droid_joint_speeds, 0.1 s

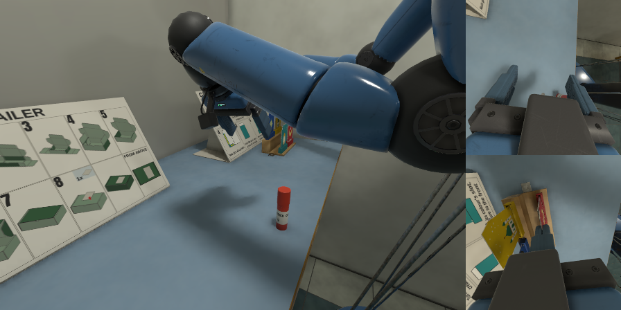R joints 18 30 68 -3 -96 59, 590 -397 138, 1 -6 -100, -98 -22 0, 0. L joints 4 0 112 42 -108 -68, 432 97 202, 3 -64 -77, -98 -15 9, 85. Torso joints 746. Base. Camera 126 468 321, 65 -68 -35, -73 -69 -2

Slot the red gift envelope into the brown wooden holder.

[0.07, 0.08, -0.16, 0.13, 0.04, -0.05, 1.00, 0.00, 0.00, 0.00, 0.00, 0.00, 0.00, 0.09, 0.000, 0.000, 0.000, 0.00]
